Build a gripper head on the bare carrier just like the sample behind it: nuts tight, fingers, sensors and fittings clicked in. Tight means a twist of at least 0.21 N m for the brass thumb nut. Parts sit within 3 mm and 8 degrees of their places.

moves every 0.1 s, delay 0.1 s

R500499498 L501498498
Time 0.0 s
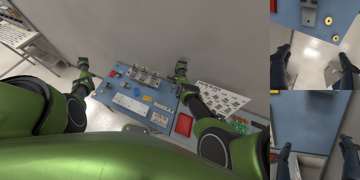C564 R598710368500600499519501598126t500425646i512574647m488574647e578624307 L385710380500600499481499402126t500575645i512426647m488426647e421628321

hold
hold
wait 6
R501498498501500500500t500501500i500499500m500499500 L500498498501500501500t500499500i500501500m500501500
R501498503504498499500t500509500i500491500m500491500 L498495495506499503500t500491500i500509500m500509500
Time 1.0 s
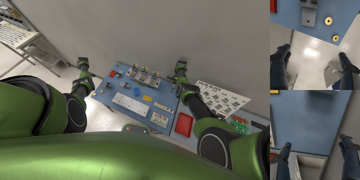C564 R597710369500600499519501598126t500425646i512574647m488574647e578624307 L385710380500600499481499402126t500575645i512426647m488426647e421628321

R501499508507497498500t500512500i500488500m500488500 L497491490511498506500t500488500i500512500m500512500
R501499512510496498500t500511500i500489500m500489500 L496488485515497509500t500489500i500511500m500511500
R502499513511495498500t500510499i500490499m500490499 L495486483516497510500t500489500i500511500m500511500
R498498507513490497500t500511500i500489500m500489500 L496482476517497511500t500489500i500511500m500511500
R492497498515485496500t500511500i500489500m500489500 L499478467517496511500t500489500i500511500m500511500
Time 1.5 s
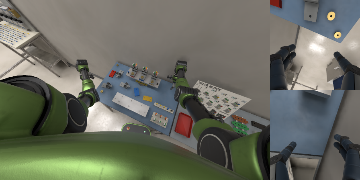C564 R598710374502599511513489599099t500441646i512557647m488557647e577628304 L383706376490598517483515403100t500559646i512442647m488442647e427641307

R486496490517480495500t500512500i500488500m500488500 L501474459517495512500t500498500i500501500m500501500
R482493478516477494500t500511497i500489496m500489496 L498467450517493512500t500490500i500507500m500507500
R478491466514475493500t500511492i500489491m500489491 L493460443517491513500t500497500i500503500m500503500
R475490466507470493500t500512486i500489486m500489486 L489455438516489513500t500492500i500507500m500507500
R473490474500465493500t500505499i500497500m500497500 L487452437514488513500t500501500i500501500m500501500
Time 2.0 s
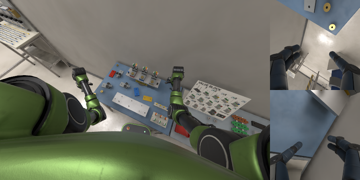C564 R591707367502594533480468593063t500459641i512539641m488539641e568646283 L381693358470587539488537408080t500548646i512451647m488451647e438655280

R473491484493461493500t500500498i500500498m500500498 L488451438512487513500
R474492488489460493500t500502499i500498499m500498499 L489452439510486513500
R473492489487460492500t500511494i500491495m500491495 L490452439510485512500
R472491487485461492500t500500498i500500498m500500498 L490451440510485512500
R468493485484461492500t500501499i500499499m500499499 L492457445511488511500
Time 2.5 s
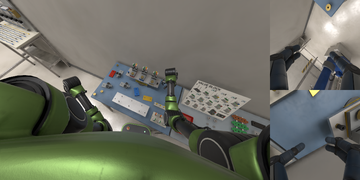C564 R579704360496598521429482568046t500468634i512532635m488532635e562651274 L375672332447572545497551414079t500549646i512453647m488453647e450658258

R464496484484461492500t500505497i500496498m500496498 L494465454511491510500
R463502484487460493500t500499500i500501500m500501500 L496477468510494507500
R466507485491460495500t500502499i500498499m500498499 L496486480507497505500
R469513486496459497500t500496500i500503500m500503500 L498493491
R471517487499458499500t500501498i500499499m500499499 L499497496
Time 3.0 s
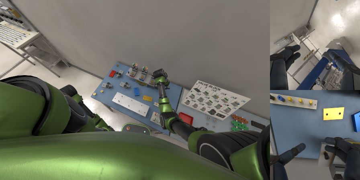C564 R564704354500600500401500517046t500468633i512531634m488531634e555652272 L372659317435559548499563422079t500549646i512453647m488453647e461656248

R471520486500457500500t500505498i500497499m500497499
R472521486500457500500t500505498i500497499m500497499
R472522485500457500500t500496500i500503499m500503499
R473522485501457501500t500494500i500504499m500504499
R474522486501457501500
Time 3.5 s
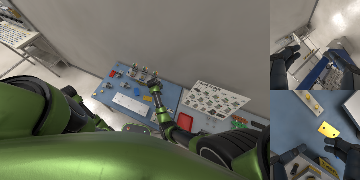C564 R551713348501600499411501454045t500469631i512531633m488531633e554656258 L372659316434558548499563422079t500549646i512453647m488453647e462656247

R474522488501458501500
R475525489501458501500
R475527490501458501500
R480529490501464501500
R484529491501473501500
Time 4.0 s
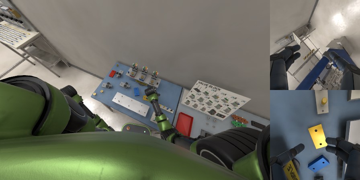C564 R540724344501600500457501410051t500465631i512534633m488534633e556657246 L372659316434558548499563422079t500549646i512453647m488453647e461656247

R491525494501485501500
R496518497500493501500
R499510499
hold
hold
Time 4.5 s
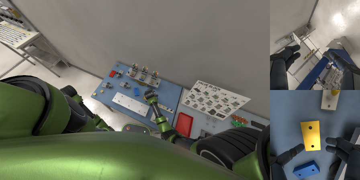C564 R537733342500600500475500403051t500465631i512534633m488534633e556657244 L372659316434558548499563422079t500549646i512453647m488453647e461656247

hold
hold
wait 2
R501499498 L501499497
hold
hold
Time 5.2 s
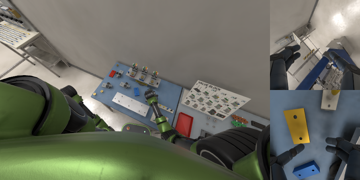C564 R537733342500600500475500403051t500465631i512534633m488534633e557657244 L372659316434558548499563422079t500549646i512453647m488453647e462656247

L500499498
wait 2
R516497502501499500500 L500499499
R530496505501498499500
R530504508
R520512510
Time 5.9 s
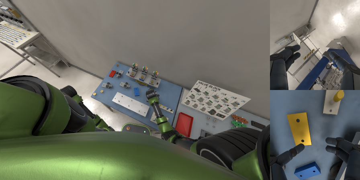C564 R542732343500600501476501403051t500465631i512534633m488534633e557658244 L372659316434558548499563422079t500549646i512453647m488453647e462656247

R512514513500499500500
R509509515
R507504513
R506501510
R504500505
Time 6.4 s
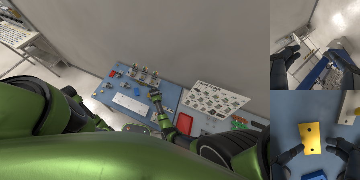C564 R548736348501600501477501403051t500465631i512534633m488534633e556657249 L372659316434558548499563422079t500549646i512453647m488453647e462656247

R502499503
R501499501
hold
hold
hold
R501507500
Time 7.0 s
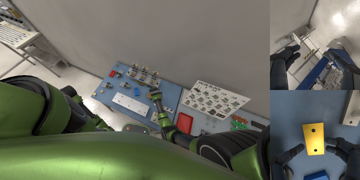C564 R549737350501600501477501403051t500465631i512534633m488534633e556657251 L372659316434558548499563422079t500549646i512453647m488453647e462656247

R501514500
R501513500
hold
hold
R500500499
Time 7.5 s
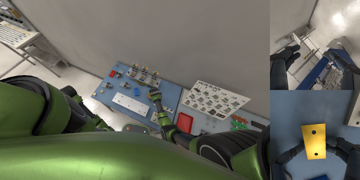C564 R549741351501600501477501403051t500465631i512534632m488534632e556657253 L372659316434558548499563422079t500549646i512453647m488453647e462656247

hold
hold
Rt500505498i500495498m500495498
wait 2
Rt500499500i500501500m500501500
Rt500501500i500499500m500499500
R501501499
Rt500504498i500496499m500496499
R501500499
hold
Rt500503499i500496499m500496499
Rt500504499
Rt500505499
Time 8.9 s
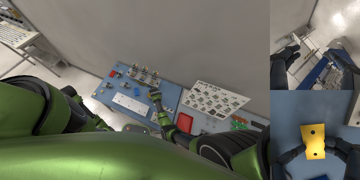C564 R549741351501600501477501403041t500471629i512529631m488529631e556657253 L372659316434558548499563422079t500549646i512453647m488453647e462656247

Ri500495499m500495499
Rt500506498
hold
Rt500507497i500494498m500494498
hold
Rt500509497i500493498m500493498
R500499499
R499494497
R497490493
R493486484
R490484476
R491476479
R495471488
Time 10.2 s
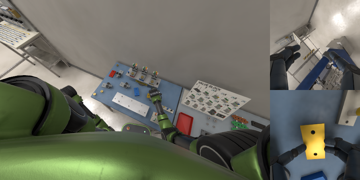C564 R547737346501600501477501403041t500471629i512529631m488529631e557657247 L372659316434558548499563422079t500549646i512453647m488453647e462656247

R498476496
hold
hold
hold
hold
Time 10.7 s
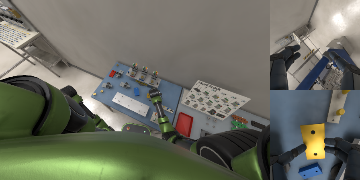C564 R546729344501600501477501403041t500471629i512529631m488529631e557658243 L372659316434558548499563422079t500549646i512453647m488453647e462656247

hold
B500502499
R500499499 B500509495
B501520490
B502530484
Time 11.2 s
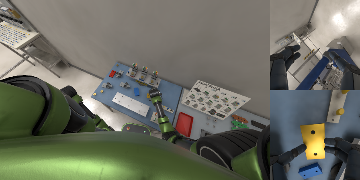C564 R545729344500600501477501403041t500471629i512529631m488529631e556658243 L372658316434558548499563422079t500549646i512453647m488453647e460656248

B502539480
B503547476
B503553473
B504557470
B504560469
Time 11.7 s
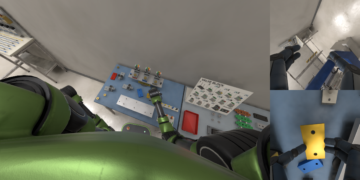C564 R545729344501600501477501403041t500471629i512529631m488529631e557658243 L372659316434558548499563422079t500549646i512453647m488453647e461656248

B504560469
B504559469
B504556471
B503551473
B503544477
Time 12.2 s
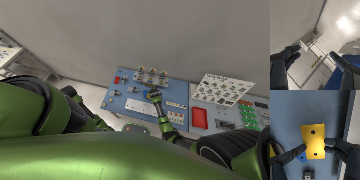C564 R546729344501600501477501403041t500471629i512529631m488529631e558658243 L373659316434558548499563422079t500549646i512453647m488453647e462656247

B502537481
B501528485
B501518490
B501508496
hold
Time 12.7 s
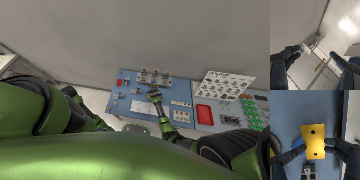C564 R547729343501600501477501403041t500471629i512529631m488529631e559658242 L373659316434558548499563422079t500549646i512453647m488453647e464656247

hold
hold
hold
hold
hold
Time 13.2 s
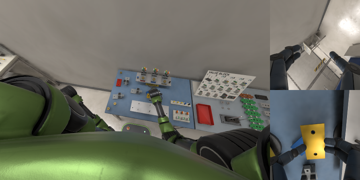C564 R545729344500600501477501403041t500471629i512529631m488529631e556658243 L372659316434558548499563422079t500549646i512453647m488453647e461656248

hold
hold
hold
R509492486500515500500
R516486473500531500500
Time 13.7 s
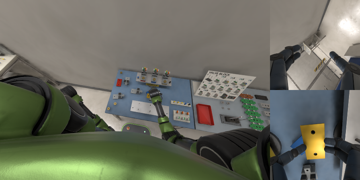C564 R546729344501600501477501403041t500471629i512529631m488529631e557658243 L372659316434558548499563422079t500549646i512453647m488453647e462656247

R521481462500542500500
R522479459501545500500
R523479458500546500500
R523479459500546500500
R522479460499546500500
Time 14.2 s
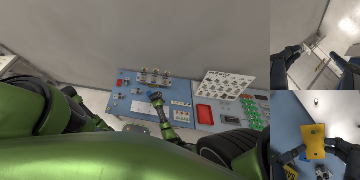C564 R554722330500600501429501429041t500471629i512529631m488529631e559657233 L372659316434558548499563422079t500549646i512453647m488453647e462656248

R521478460499546499500
R522479460499546499500
R522482460499545499500
R519490465499539500500
R514499472499530500500
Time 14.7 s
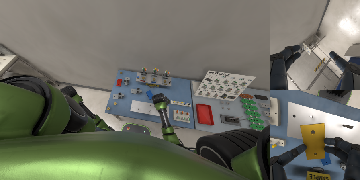C564 R563713313501600501400501490041t500471629i512529631m488529631e560657225 L372659316434558548499563422079t500549646i512453647m488453647e462656247

R508508483499518500500
R503512492
R501512497
R501509498
hold
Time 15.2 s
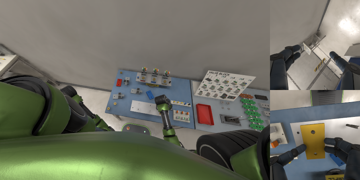C564 R566716306501600500402501518041t500471629i512529631m488529631e560656223 L372659316434558548499563422079t500549646i512453647m488453647e462656248

hold
R500500499
hold
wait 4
R500501501
R500503502500501499500
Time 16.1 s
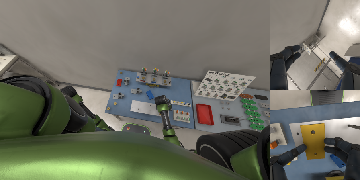C564 R567717305501600500402501518041t500471629i512529631m488529631e560656223 L372659316434558548499563422079t500549646i512453647m488453647e462656248

R499505502
R499505501
R499506500
R500505500
R500505499
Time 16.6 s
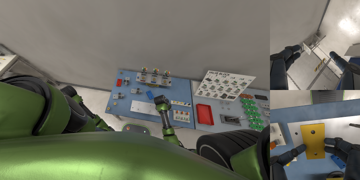C564 R566719306502600500402502519041t500471629i512529631m488529631e560656224 L372659316434558548499563422079t500549646i512453647m488453647e462656247

R501506499i500490497m500494498
R501505498
R500499499
hold
hold
